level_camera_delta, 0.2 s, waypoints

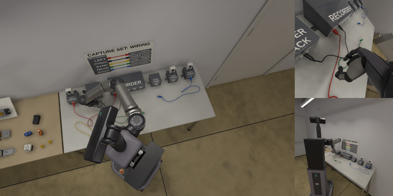R -368 1408 505, -22 98 3, 97 21 13, 12, tips 15 22 90, 14 57 92, 6 36 62, -8 34 55. Base. Camera 1514, 1 93 38, 100 -1 0

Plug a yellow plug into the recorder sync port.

R500500498499500501501t499499500i501500500m500500499r500500499 B500500500
